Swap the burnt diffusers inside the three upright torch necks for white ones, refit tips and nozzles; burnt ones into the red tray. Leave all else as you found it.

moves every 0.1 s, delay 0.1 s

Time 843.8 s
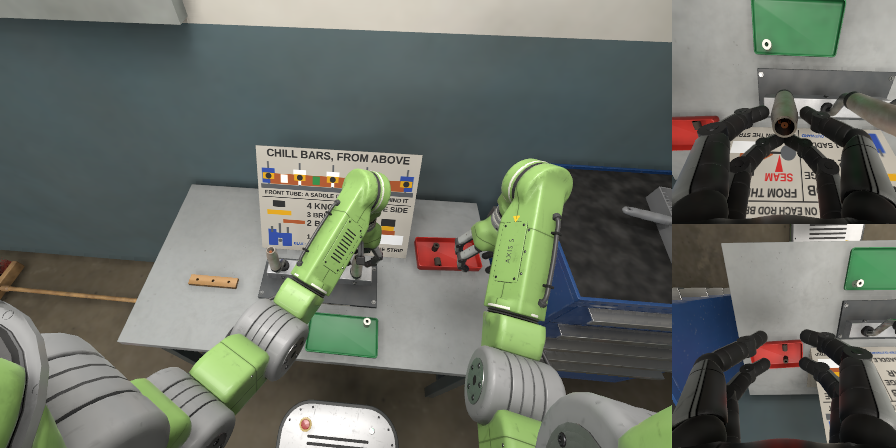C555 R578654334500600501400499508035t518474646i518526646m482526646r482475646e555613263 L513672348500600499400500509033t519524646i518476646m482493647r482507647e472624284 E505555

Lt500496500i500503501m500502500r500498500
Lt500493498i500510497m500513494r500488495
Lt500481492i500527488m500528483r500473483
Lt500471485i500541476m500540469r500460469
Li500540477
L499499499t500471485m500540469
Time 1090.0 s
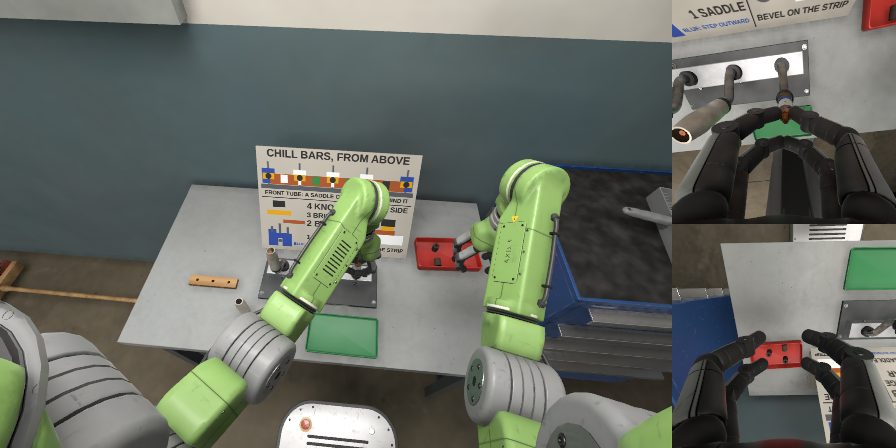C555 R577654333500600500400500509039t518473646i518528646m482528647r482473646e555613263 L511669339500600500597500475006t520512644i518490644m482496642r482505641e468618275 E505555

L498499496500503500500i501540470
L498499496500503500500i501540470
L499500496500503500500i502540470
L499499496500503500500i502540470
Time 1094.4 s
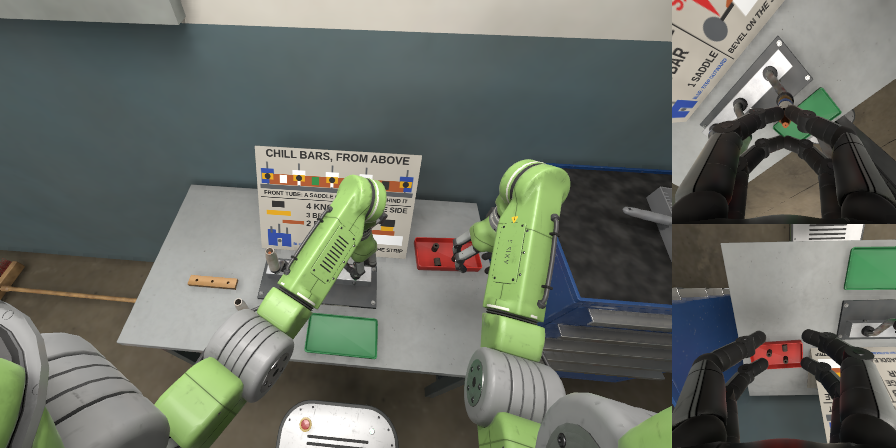C555 R577655333500600500400500509039t518473646i518528646m482528647r482473646e554613262 L509669340499600500564501423000t521508643i518492643m482496642r482505641e467615275 E505555

L498498497500500500500
hold
Lt498477485i500536472m500535474r500465475
Lt498479487i500536473
L496500495
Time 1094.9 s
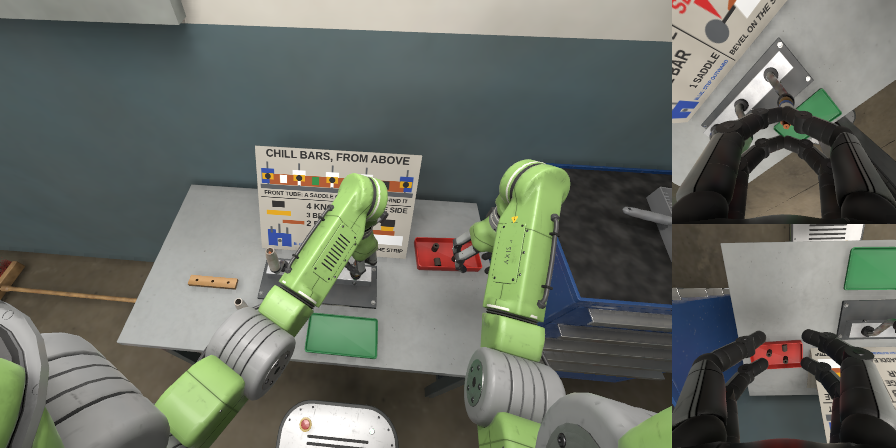C555 R577654333500600500400500509039t518473646i518528646m482528647r482473646e554613262 L509669341499600501564501423000t520503641i518495643m482496642r482505642e467615276 E505555

Lt498480487i500535473m500534475r500466475
Lt499490494i500524485m500523486r500477486
Lt499506502i500502498m500501499r500499499
Lt499517505i500486503m500485504r500515504
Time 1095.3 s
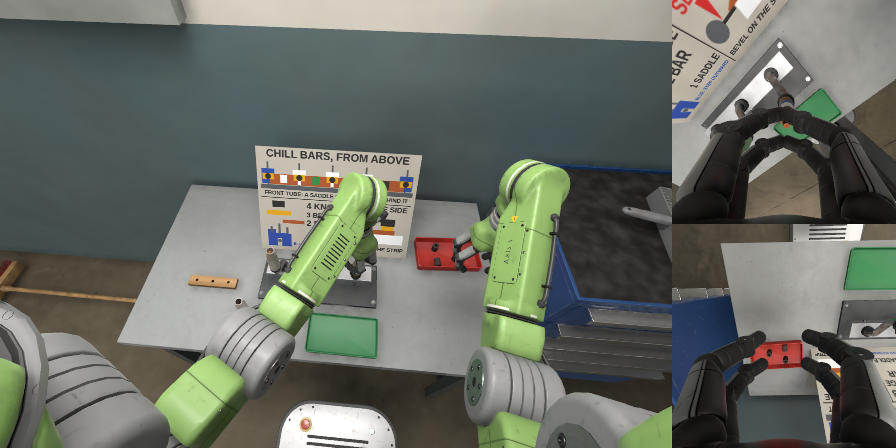C555 R577654333500600500400500509039t518473646i518528646m482528647r482473646e554613262 L509668342500600501564501423000t520503641i518495643m482495642r482505642e467615276 E505555

Lt499517505i500485503m500484504r500515504
Lt499519505i500487503
Lt498511503
Lt499502501
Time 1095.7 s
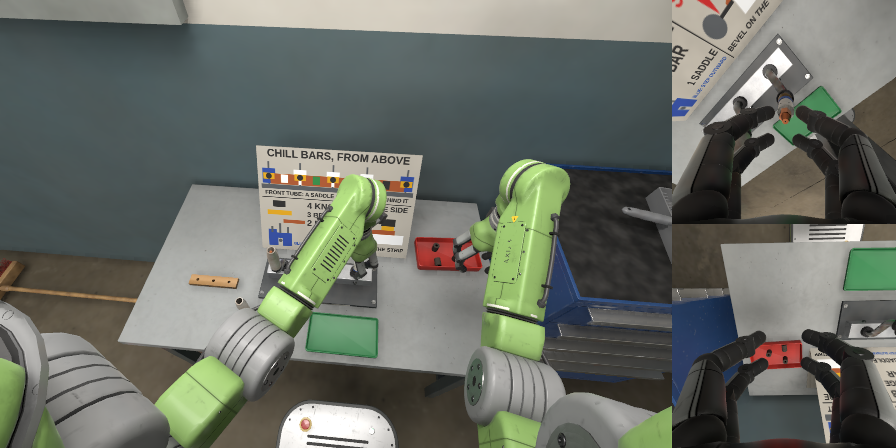C555 R577654334500600500400500509039t518473646i518528646m482528647r482473646e555613263 L509669341499600500564501423026t519522646i518481646m482480646r482519646e468615277 E505555

Lt499498500
Lr500501500
hold
Lt500499500
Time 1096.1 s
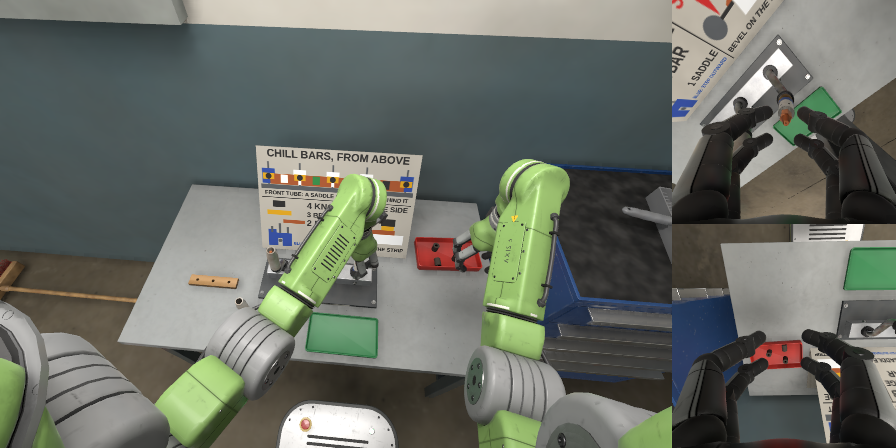C555 R577654334500600500400500509039t518473646i518528646m482528647r482473646e555613263 L509669341499600500564501423027t518522647i518479646m482479647r482521647e468615277 E505555

hold
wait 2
Lt500499500m500501500
Lt500497499i500503499m500504499r500496499
Lt500490497i500513496m500513496r500487496
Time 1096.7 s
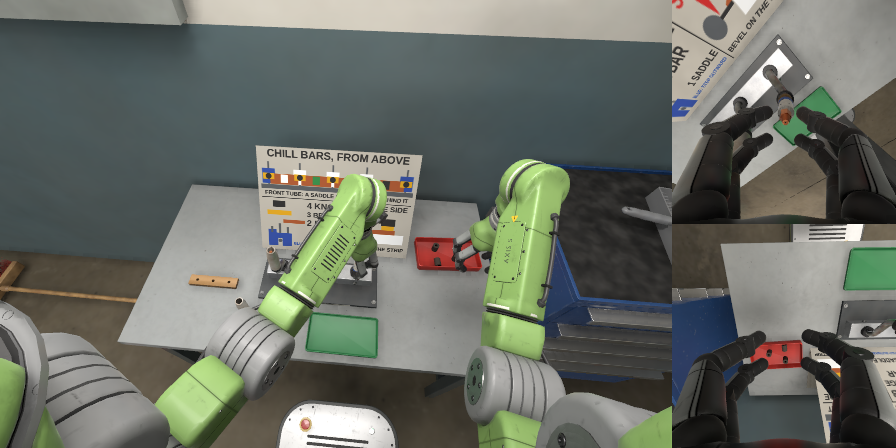C555 R577654334500600500400500509039t518473646i518528646m482528647r482473646e555613263 L509669341499600500564501423026t518521647i518479646m482479647r482521647e468615277 E505555

L499499497500498500500t500496499i500504499m500504499r500496499
L498500494500494500500t500502501i500498501m500497501r500503501
L499500494500489499500t500505501
L500500495500485499500t500503501
